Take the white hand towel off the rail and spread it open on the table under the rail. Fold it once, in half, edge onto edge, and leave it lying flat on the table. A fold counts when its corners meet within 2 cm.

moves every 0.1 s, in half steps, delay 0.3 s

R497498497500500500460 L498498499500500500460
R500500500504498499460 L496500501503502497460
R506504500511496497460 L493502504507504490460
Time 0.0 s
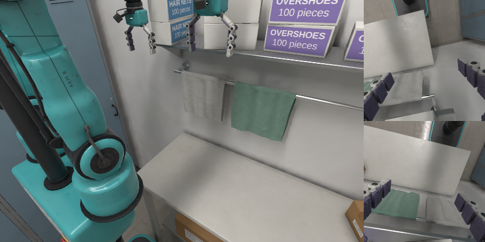C534 R519546408500600500420500559116e440489336 L454559474500600500420500559116e378489398

R512510501521492494500 L489506507512508481460
R518516503529488492500 L486508513516512473460
R520520504538486490500 L483510516520514466472
R524522505543484490460 L482512520521516463500
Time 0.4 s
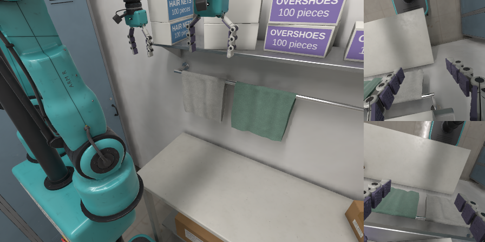C534 R520547408500600503419499558116e439489336 L454560475503600502420501560072e377489398

R525522507543484488462 L484514520524516461500
R527520508543484488500 L484514520524518461500
R527520508543484488500 L484514518524518461500
R526520505543484488500 L484512518524518461500
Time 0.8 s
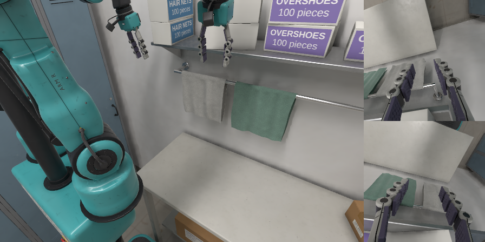C534 R523550409504597523414491551059e434490333 L451562478521597511426509567040e370489390

R526520505543484488500 L484512518524516461500
R524520505543484488500 L484512518523516463500
R524520505545482488500 L484512518523516463500
R524518505545482488500 L484510518524516461500
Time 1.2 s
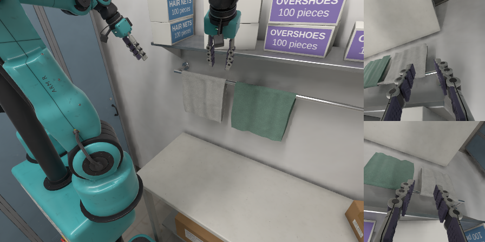C534 R528554411506588546409486539040e429490332 L449565481543588520436514576040e365490381

R524518505543482488500 L484510518524516461500
R524518505543484488500 L482510518524516461500
R524518505543484488500 L482510518524516461500
R524518505543484488500 L482510518523516463500
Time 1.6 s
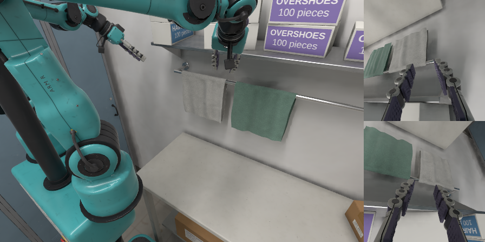C534 R532558412506574567405483526040e429490335 L447567484563574525447517583040e364491376

R524518505543484490500 L484510518523516463500
R524518505543482490500 L485510516523518463500
R524518505543482490500 L483510516524518461500
R524518503543482488500 L483510516522518461500
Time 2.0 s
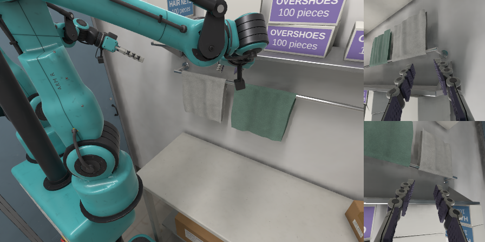C534 R536561413503555584402485513040e437489338 L445569487579555528458516589040e368490378

R524520503543484488500 L480510517522516461500
R522520502543484490500 L480512517521516463500
R522520502543484490500 L480512517523516463500
R522520502541482489500 L480512517523518465500
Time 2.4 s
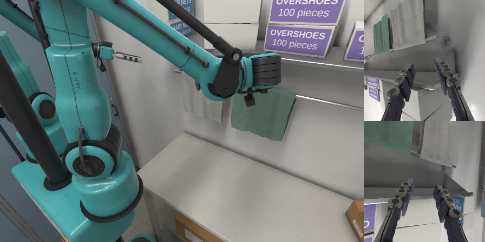C534 R540565414497533594401489501040e454489342 L443571490591533525470511595040e373489393

R520518502536484490500 L483510516520516468500
R516514501528488491500 L484508512516512475500
R509508498518492495500 L488504507509508484500
hold
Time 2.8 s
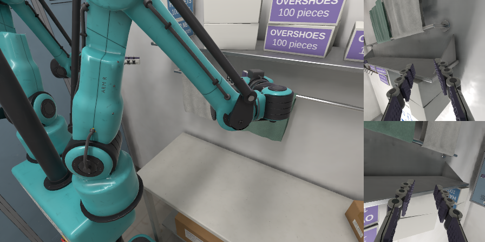C534 R544568415490510599401496490040e475494343 L440573493598510520480504598040e374492417

hold
L497498497501502498500
R498498499
hold
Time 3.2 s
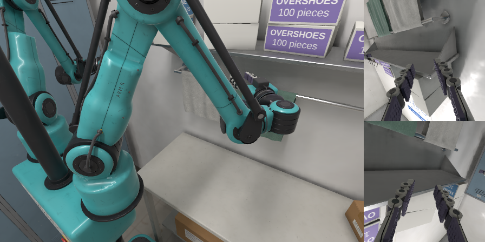C534 R546570415485500599401500485040e487500345 L438575495599500515485500599040e374497431

hold
hold
hold
R497494497 L495494496
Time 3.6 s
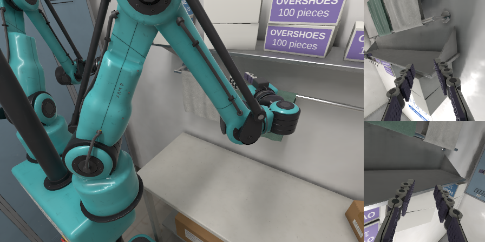C534 R546570415485500599401500485040e488500345 L438575495599500515485500599040e374498432

R495492496
hold
hold
L496496499
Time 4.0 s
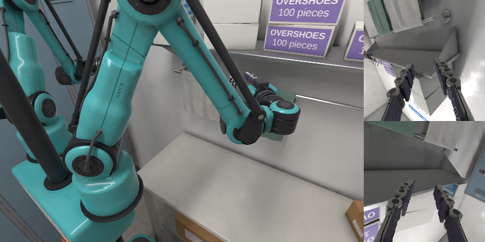C534 R546570415485500599401500485040e488500345 L438575495599500515485500599040e374498432

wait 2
R499498498 L497498497
R497504497e504510501 L499504498e502506501
R497512497e504518501 L499512498e502516501
R497524497e504530501 L498522499e500528500
R498534499e504540501 L498534499e501538498
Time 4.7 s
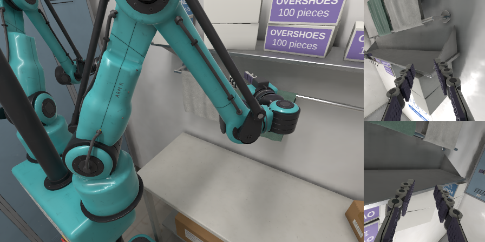C534 R546570415485500599401500485040e487500345 L438574495599500515485500599040e373497431

R498544499e504550501 L496544499e501548502
R498552499e508556502 L497554497e501556504
R498562499e512564501 L497562497e501562511
R499564498e512566501 L499566498e500564513
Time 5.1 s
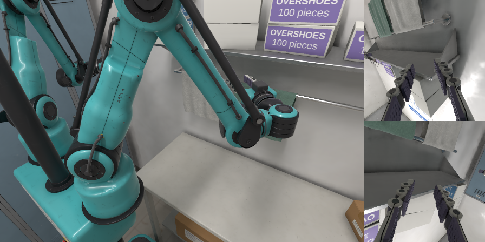C534 R546574415485500599401500485040e487503344 L438578495599500515485500599040e373501431

R499564498e512564501 L498564499e501564511
R499558498e508562502 L498560499e502560509
R496556499e506560502 L498556499e501558502
R496554499e504560501 L497554497e500558500
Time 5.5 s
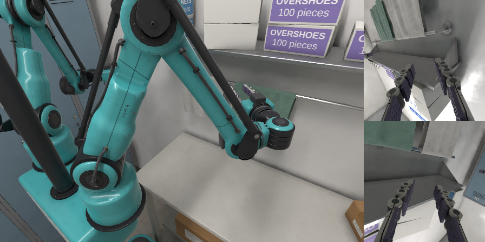C534 R546583415485500599401500485040e488513345 L438588494599500515485500599040e373510433

R496556499e502560501 L497554497e501558498
R497552497e502558501 L497552497e501556498
R499554498e504558501 L498554499e501558502
R499552498e504558501 L498554499e502556501
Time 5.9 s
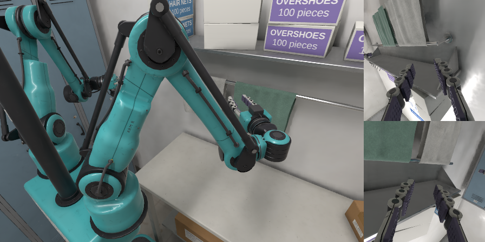C534 R546593415485500599401500485040e489522345 L438598495599500515485500599040e373520434

R498552499e504558501 L498552499e502556501
R498554499e504558501 L498554499e500556500
R496548499e502556501 L499548498e501552498
R497550497e502556501 L497552497e501556498
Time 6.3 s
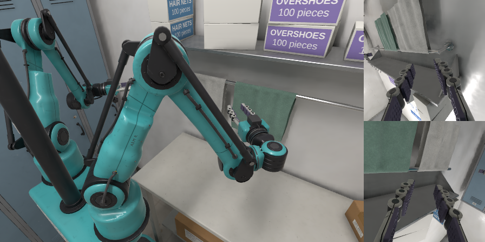C534 R546603415485500599401500485040e489532345 L438607494599500515485500599040e373529434

R497552497e502558501 L497554497e500556500
R499554498e504558501 L496554499e499556502
R498552499e506556502 L498550499e501554502
R498552499e504556501 L498550499e502554501
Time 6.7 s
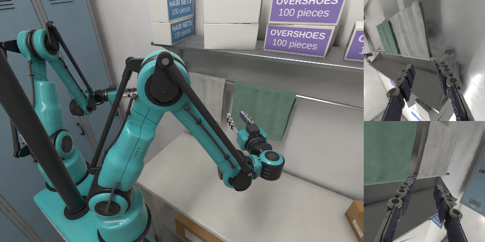C534 R546611415485500599401500485040e489540345 L438615494599500515485500599040e374538433

R498548499e499556502 L498550499e501554496
R498552499e502558501 L499554498e500556500
R498552499e504558501 L498552499e502556501
R498554499e504558501 L498554499e502556501
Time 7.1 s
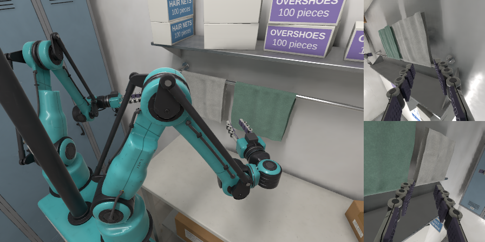C534 R546620415485500599401500485040e489549345 L438624495599500515485500599040e373547434

R499550498e502556501 L498550499e501554498
R497548497e500556500 L499550498e501554498
R497552497e502558501 L497552497e501556498
R496552499e502558501 L497552497e501556498
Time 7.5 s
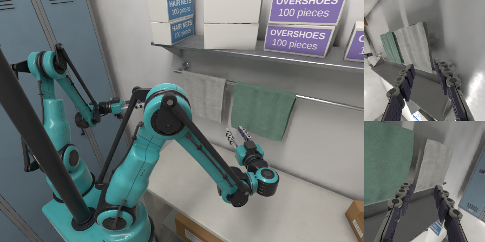C534 R546629415485500599401500485040e489558345 L438633495599500515485500599040e373556434

R498550499e502558501 L498550499e501554498
R498544499e496554501 L498544499e501552490
R499534498e494546500 L498536499e500544487
R499524498e498534501 L499524498e500532492
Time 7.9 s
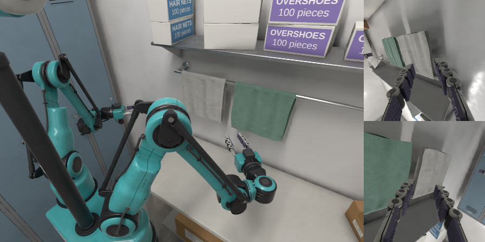C534 R546638415485500599401500485040e489567345 L438642494599500515485500599040e373565433

R499512498 L498512499
hold
hold
hold
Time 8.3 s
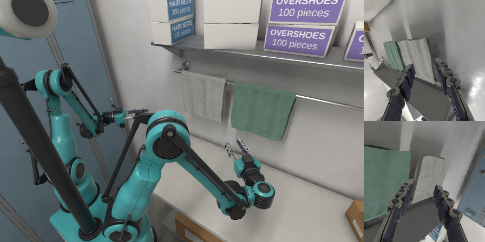C534 R546644415485500599401500485040e487574344 L438649494599500515485500599040e373572431

hold
R495502517 L519500499
R492508535 L541504504
R489512557 L565506507
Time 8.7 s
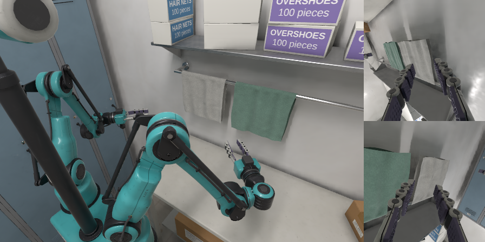C534 R546645415485500599401500485040e487575345 L438649495599500515485500599040e373573431

R488514569 L577506508
R486514575 L585506508
R484512577 L585504508
R484512577 L587504509
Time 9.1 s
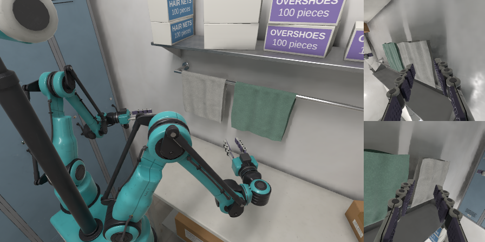C534 R545647421485500599401500485040e488576346 L445650495599500515485500599040e376573432

R485510579 L586504511
R484508581 L588502511
R484506581 L588502511
R484504583 L589500510
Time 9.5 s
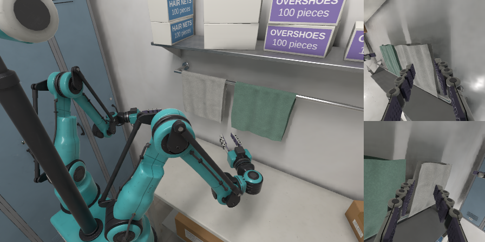C534 R543649433485500599401500485040e489577352 L459651497599500515485500599040e382575434

R484504583 L587500509
R484502581 L583500510
R486500575 L578498511
R488498563 L566498509
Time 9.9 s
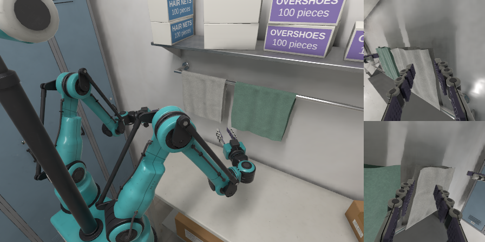C534 R541651447485500599401500485040e490579358 L474652499599500515485500599040e388577436

R489498553 L555496506500498500500
R491496545 L546496505
R491496543 L544496505
R492496541 L542496506
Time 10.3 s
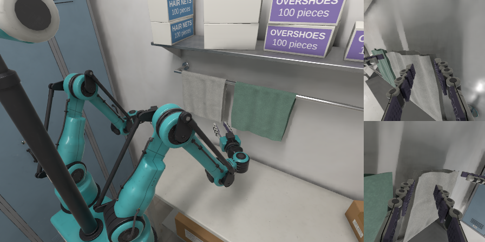C534 R539651459485500599401500485040e489580364 L486653501599500515485500599040e394579437

R491498539 L538498505
R494498527 L524498503
L513498500
R497496503
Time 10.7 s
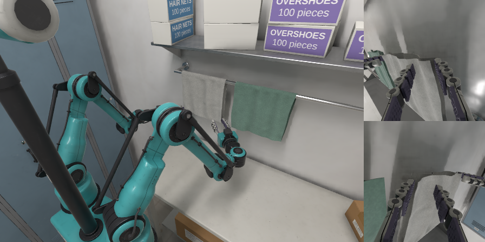C534 R538651466485500599401500485040e489581367 L494652502599500515485500599040e398580437

hold
hold
L498496499
hold
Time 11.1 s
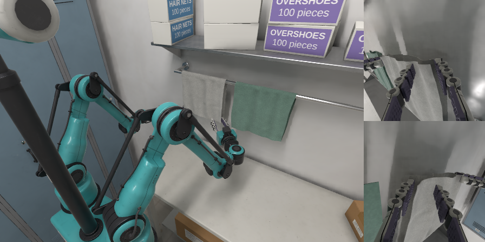C534 R537651469485500599401500485040e489581369 L496653503599500515485500599040e399581437

hold
L498496499
hold
hold
hold
R498496499500500500460 L498496499500500500460
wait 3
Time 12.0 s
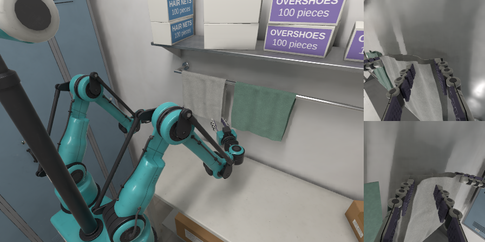C534 R537651469485500599401500485040e489581368 L496652503599500515485500599040e399581437

hold
hold
hold
hold
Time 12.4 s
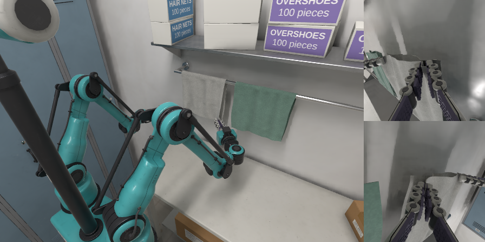C534 R537651469485500599401500485002e489581368 L496652503599500515485500599002e399580437

hold
hold
R495496496 L495496496
R486492485496500499500 L486490483501500502500
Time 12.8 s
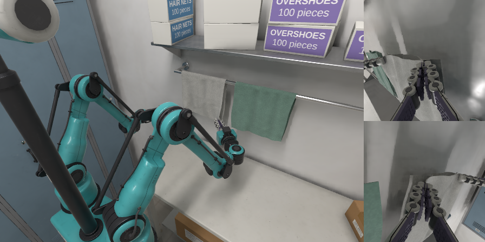C534 R537651469485500599401500485002e489581368 L496652503599500515485500599002e399580437

R474486469492500498500 L473484463500500506500
R457474448486500498500 L454470436499500512500
R444462429480500496500 L439460415497500516500
R437452417476500497500 L430448404496500520500
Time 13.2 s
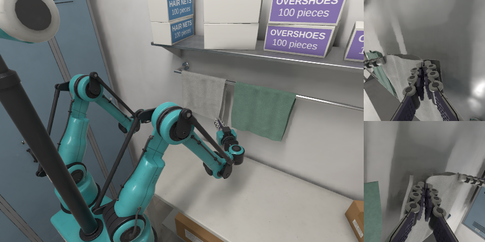C534 R537651469485501599401500485002e488581368 L496652502599500515485500599002e399580436

R432444413474500496500 L427440401498500522500
R434436414472498496500 L428432404498502522500
R435426416472498496500 L433424409497502524500
R436414419472498496500 L438414415495500524500
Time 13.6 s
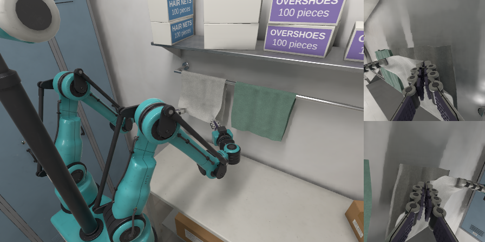C534 R530647459485510598401500485002e477572359 L488647491598508516484500599002e390571423

R438406421473498494500 L441406418495500524500
R439400424473498494500 L442400420496500522500
R442398427473500494500 L444398423498500522500
R440398426474500496500 L445400423497500524500
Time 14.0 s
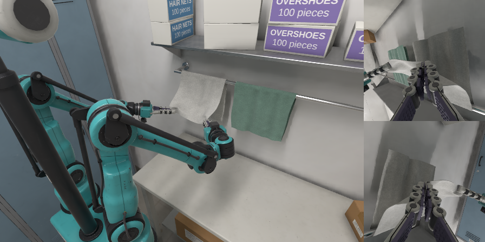C534 R520636445485527595401500485002e452565344 L477636477596523515485500599002e373564394

R440400426474500496500 L445402423497500524500
R436404421472500496500 L441406418497500524500
R433412416470502497500 L438412413497502524500
R429422410468504497500 L433422407495502526500
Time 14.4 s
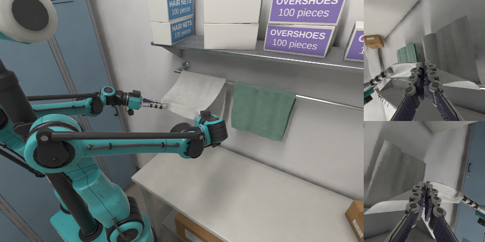C534 R511620433486542589401501484002e427566332 L468620464592536515484500599002e357569367

R423430406468506497500 L431430402495502526500
R422438404466506496500 L428438397494500527500
R421444402463506497500 L427444395496500526500
R421452402463508497500 L427452395496502526500
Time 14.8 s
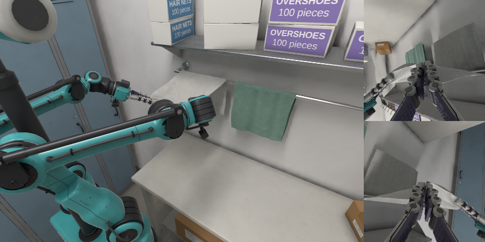C534 R500606420488557581401500485002e410572325 L459606451586550514484500599002e346579352

R425458407465508498500 L431460402497502524500
R438468421471508498500 L443468418496502522500
R453478440478506498500 L455476439497500516500
R473488465485504500500 L475486464497500510500
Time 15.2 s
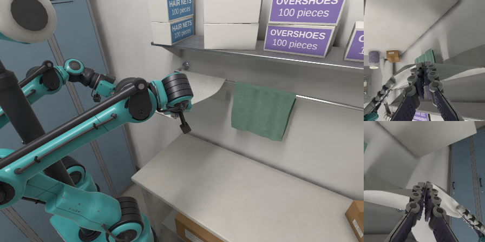C534 R488597404493572569401500489002e399579321 L447597434577562513484500599002e336587346

hold
R499496496496500501500
hold
hold
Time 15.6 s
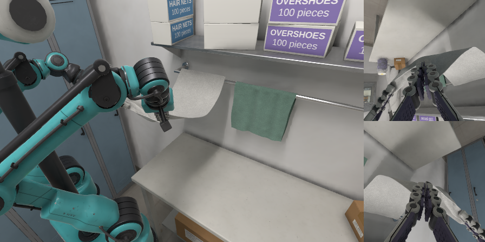C534 R479593393496581559400500494002e394583319 L439593423571570512484500599002e329591347

hold
hold
hold
R502500501 L502498499
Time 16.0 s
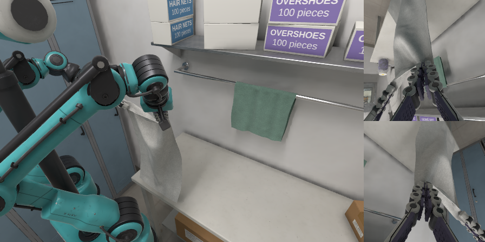C534 R479593393496582557400500494002e394583318 L439593422570570511484500599002e328591347

R504500501
hold
hold
R500498500
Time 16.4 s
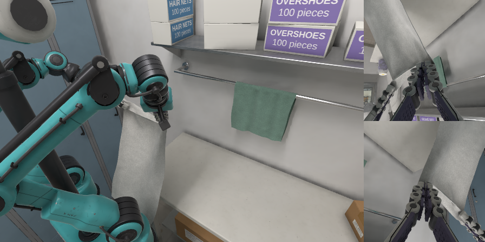C534 R479593393496582557400500494002e394583318 L439593422570570511484500599002e328591348

hold
hold
hold
hold
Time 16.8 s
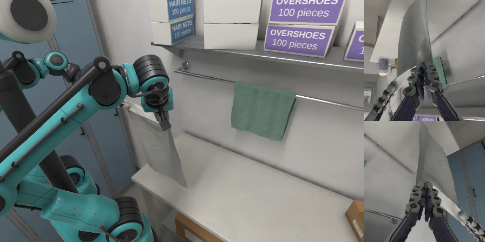C534 R479593393496582557400500494002e395583319 L439593422570570511484500599002e328591348

R511498491500508500500 L516498501501502498500
R525498480498516499500 L539500501502504494500
R543498467496530501500 L568500501501506490500
R556498460494538500500 L593500502502508486500
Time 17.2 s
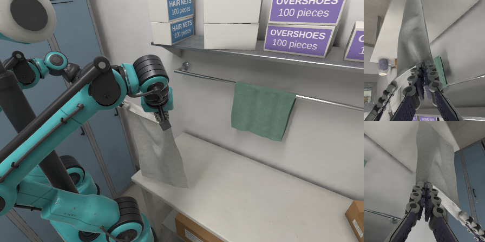C534 R479593393496582557400500494002e395583318 L439593422570570511484500599002e328591348

R565496455494546500500 L610500501503508484500
R570496454492548500500 L621500498501510482500
R572498453491550502500 L628500496501510482500
R574498455491550502500 L631498493501510482500
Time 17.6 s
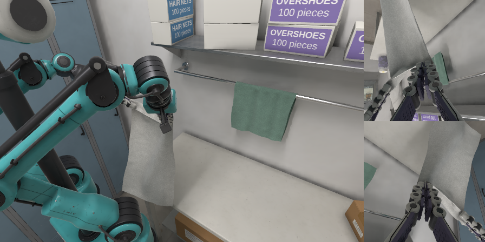C534 R484593389503583556400499506002e393583323 L448594422573568510487500599002e326588355

R576498456493550502500 L636498490501510482500
R578498456493550502500 L639498487501510482500
R577498458493550502500 L640500485502510480500
R576496460493550502500 L643500482499510481500
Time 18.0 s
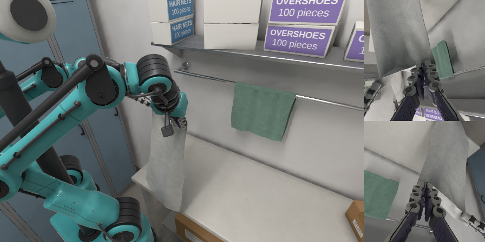C534 R495593382516585550405499532002e393581328 L467594422579560506492500600002e328581368

R576496462493548502500 L642500479499510481500
R575496464495548503500 L642500479499510481500
R574498468495546503500 L642500479499510483500
R571498471495546503500 L642500479501510484500
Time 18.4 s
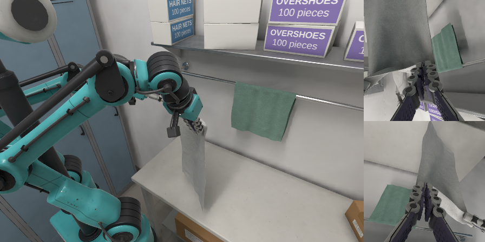C534 R508593375527587541418499557002e397578331 L490594420585552502498500600002e338573379

R569498477495544503500 L644500480501512484500
R570498481497544503500 L642500479501512484500
R569498487497544503500 L642500479498512485500
R570498489497542503500 L640502479498510485500
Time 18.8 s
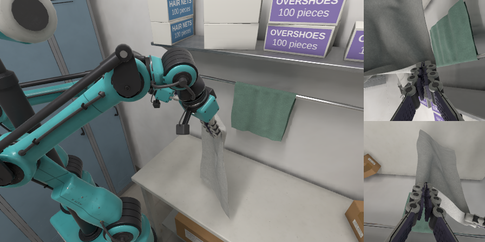C534 R520593370535589530435500576002e403575332 L513595417590544497503500600002e354566387

R569500491497542503500 L640502477498510485500
R570500489499540504500 L640502472498510485500
R570500487499538504500 L637504465498510485500
R572502484499536504500 L633504460498510485500
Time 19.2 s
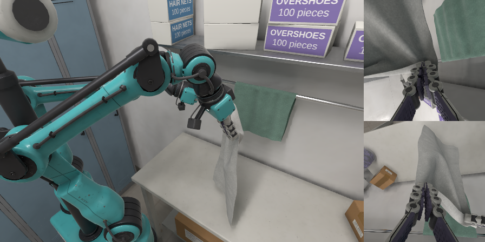C534 R532593367539590520455500589002e411571332 L537595414593537491509500600002e374564393

R569502477499532504500 L624504455498508485500
R564504473499528504500 L612506454498508487500
R559508469499524504500 L596510451497506489500
R555512468498520501500 L583512453497506489500
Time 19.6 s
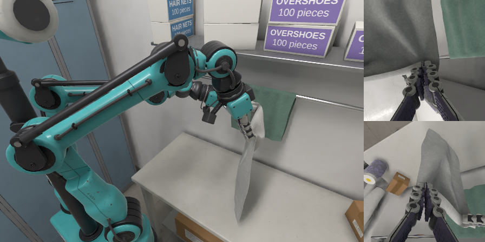C534 R544593366539591510475500597002e422567334 L559597409595529486515500599002e394567397

R553516468498516501500 L574518455499504489500
R551520467499514502500 L569522458499504489500
R547520468499510502500 L560522459498504491500
R538518471500508500500 L550520465498504493500
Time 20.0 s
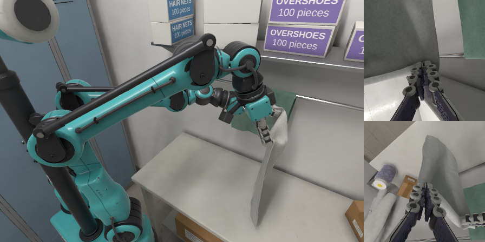C534 R555595361538592504489500599002e431565337 L577599402596523482519500598002e410573398

R522510482 L530510477
hold
R499498496 L499498496
R496496499500502500500 L496496499
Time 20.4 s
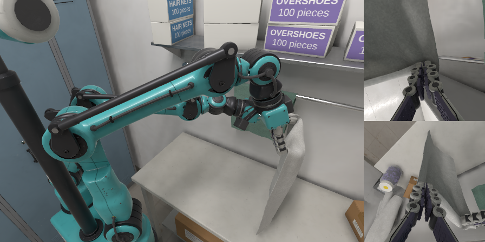C534 R564599356537593502496500600002e437564339 L588603395596518480521500598002e420578398

hold
hold
hold
hold
